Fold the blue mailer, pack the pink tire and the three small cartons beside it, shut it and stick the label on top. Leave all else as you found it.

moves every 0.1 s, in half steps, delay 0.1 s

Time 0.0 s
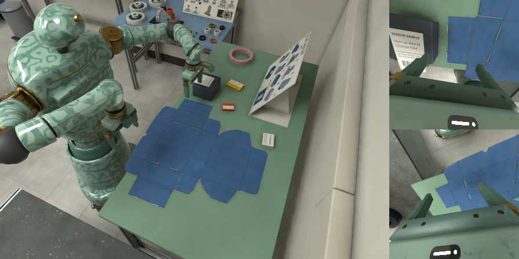C551 R434690392497600498551503586110e383636341 L497715480499600495446495416110e475676544

hold
R497492501 L498492499e499486502
R497476501e494480505 L497476501e494462505
R497458501499500497500e489462509 L497458501499500497500e490440505
R495448503e488450513 L497446501e489430503
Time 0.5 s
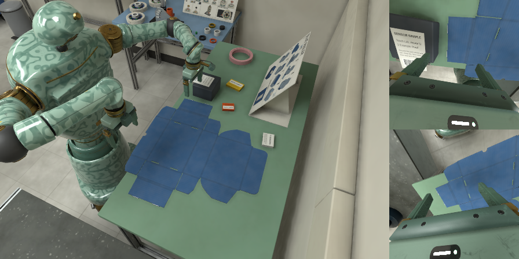C551 R434686392497600498551503586110e383634342 L497712480499600495446495416110e474672545

R495446503e488448513 L497444501e491430501
R500448500e489452513 L500448500e492436498
R503454499e492456512 L500454500e492444498
R503466499e495462511 L500466500e493452496
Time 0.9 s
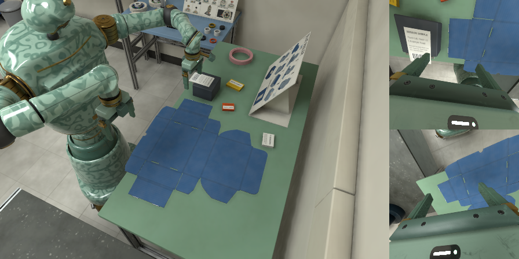C551 R434675393497600498551504586110e380623344 L496701480500600494446495416110e472658545

R501484498501500503500e498476506 L500482500501500503500e495466496
L500498500e499484497
R501502498500500500500 L500502500500500500500
R500500500
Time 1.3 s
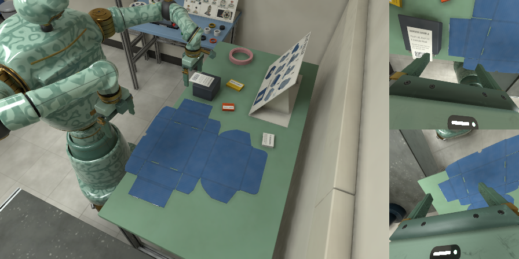C551 R434672392496600498551504586110e379618346 L496698480499600495446495416110e471650544

hold
L498496499500500500460
L497500497499504497460
L494504494495510494460
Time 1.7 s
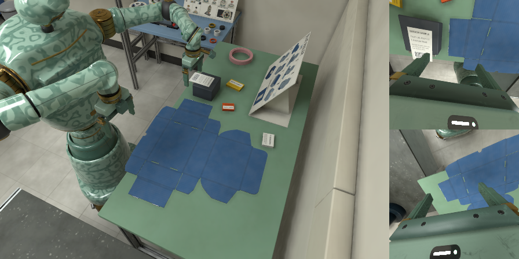C551 R434672392497600498551504586110e379618346 L497698480499600495446495416095e471650545

L486506491492518491460
L482506490491526489460
L481510488490530486500
L482514484488530484500
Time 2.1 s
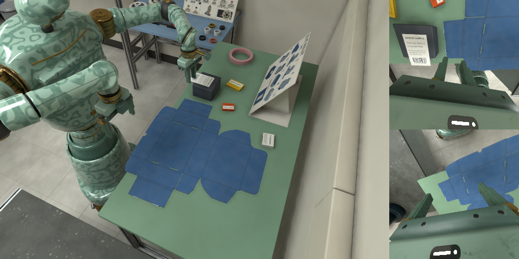C551 R434672392497600498551504586110e379618346 L494700478505599489433495426030e470652547

L482514484488530484500
L479510485488530486500
L478508485490530486500
L478510483490530486500
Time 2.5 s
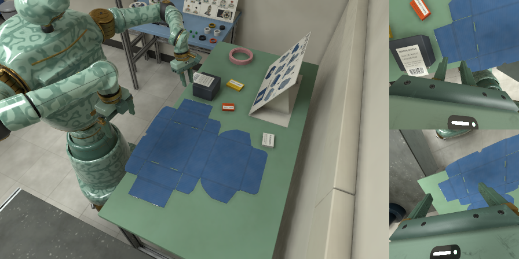C551 R434672392497600498551504586110e379618346 L491703475513597479418498442030e467655551

L479512481488530486500
L480512483488530486500
L480512483488530486500
L478512485488530486500
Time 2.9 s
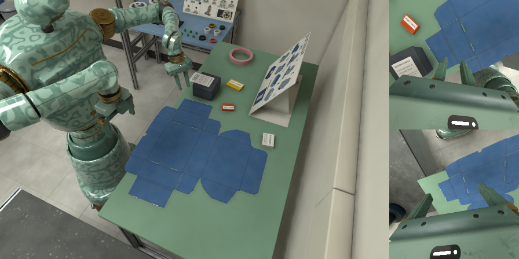C551 R434672392497600498551504586110e379618346 L487706471517593468408504462030e465658555

L478512485488530486500
L476510484488530486500
L476510484488528484500
L478508485490528484500
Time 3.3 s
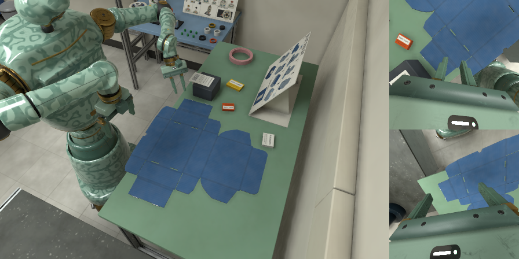C551 R434672392497600498551504586110e379618346 L483709467518588456402511482030e461659559

L478508485490530486500
L476510484488530486500
L478510485488530486500
L476510484488530486500
